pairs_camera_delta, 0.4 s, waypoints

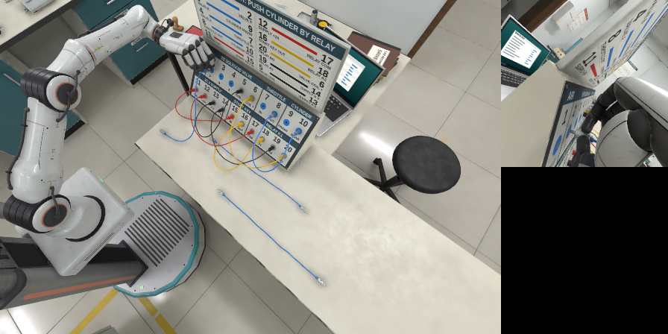R -173 -384 920, 47 65 60, 79 0 -62, 0, tips 25 52 154, 26 79 157, 9 64 89, -14 62 79, -31 59 72. Base. Camera 892, -5 -35 -93

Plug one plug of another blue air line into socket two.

position x=+2 y=-2 z=+3 thumb thumb_x=+2 thumb_y=+12 thumb_z=-6 index index_x=+2 index_y=-10 index_z=-5 middle middle_x=+0 middle_y=+0 middle_z=+1 ring ring_x=+0 ring_y=+0 ring_z=-1 little little_x=+1 little_y=+0 little_z=+1 | base forward=+0 left=+0 turn_left=+0.0
